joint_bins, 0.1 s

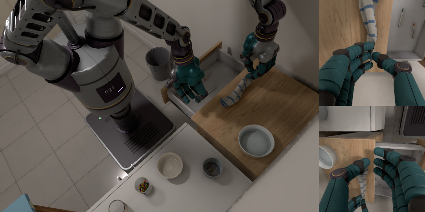R joints -38 59 10 109 -66 36 -77, 511 266 281, 23 0 -97, -97 0 -23, 10, tips 0 -21 231, 37 18 234, 0 18 234, -37 18 234. L joints 65 49 45 93 115 -55 -172, 599 602 245, 0 0 -100, -100 1 0, 0, tips 0 14 230, 37 -6 233, 0 -14 236, -37 -7 232. Torso joints 181. Camera 924 -135 1220, -46 22 -86, 65 74 -15

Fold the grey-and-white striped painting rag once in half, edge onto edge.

125 136 129 116 130 133 125 13 128 128 128 128 128 128 128 128 128 128 128 128 128 128 128 128 128 128 128 0 128 128 128 128 128 128 128 128 128 128 128 128 128
